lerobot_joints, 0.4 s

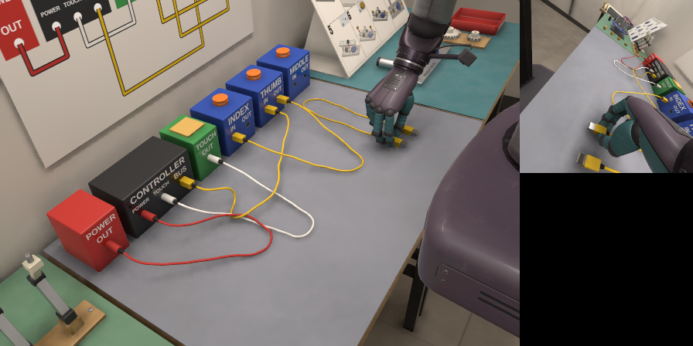R joints 45 72 -8 76 -144 -66 24, 391 -285 815, -3 0 -100, 13 99 0, 8, tips 15 34 124, 23 58 125, 6 57 124, -9 40 61, -21 40 55. Torso joints 789. Base. Camera 43 451 1394, 55 -54 -64, -75 -66 -8
{"j1.pos": 45.0, "j2.pos": 71.7, "j3.pos": -7.5, "j4.pos": 75.7, "j5.pos": -143.8, "j6.pos": -66.3, "j7.pos": 23.8, "grip.pos": 9, "thumb_x.pos": 14.9, "thumb_y.pos": 34.2, "thumb_z.pos": 123.7, "index_x.pos": 23.5, "index_y.pos": 58.1, "index_z.pos": 125.3, "middle_x.pos": 6.3, "middle_y.pos": 57.2, "middle_z.pos": 124.5, "ring_x.pos": -9.5, "ring_y.pos": 40.3, "ring_z.pos": 61.1, "little_x.pos": -20.8, "little_y.pos": 40.3, "little_z.pos": 55.2, "t1.pos": 788.8, "forward.pos": 0.0, "left.pos": 0.0, "turn_left.pos": 0.0}

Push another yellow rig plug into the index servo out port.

{"j1.pos": 45.0, "j2.pos": 65.3, "j3.pos": -7.5, "j4.pos": 81.3, "j5.pos": -141.8, "j6.pos": -64.9, "j7.pos": 25.0, "grip.pos": 0, "thumb_x.pos": 15.9, "thumb_y.pos": 44.3, "thumb_z.pos": 120.7, "index_x.pos": 22.4, "index_y.pos": 51.2, "index_z.pos": 123.4, "middle_x.pos": 6.4, "middle_y.pos": 52.2, "middle_z.pos": 122.5, "ring_x.pos": -10.4, "ring_y.pos": 41.1, "ring_z.pos": 57.4, "little_x.pos": -21.1, "little_y.pos": 41.2, "little_z.pos": 51.9, "t1.pos": 788.9, "forward.pos": 0.0, "left.pos": 0.0, "turn_left.pos": 0.0}
